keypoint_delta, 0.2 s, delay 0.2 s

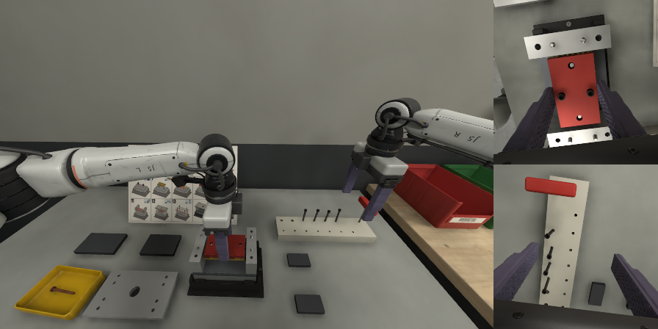R 327 348 364, 0 100 0, -3 0 -100, 102. L -55 394 261, 0 100 0, 2 0 100, 58. Base. Camera 526, 0 51 86, 100 0 0

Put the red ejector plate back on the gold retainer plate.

R500500500500500500500500500 L500504500500500526499500474
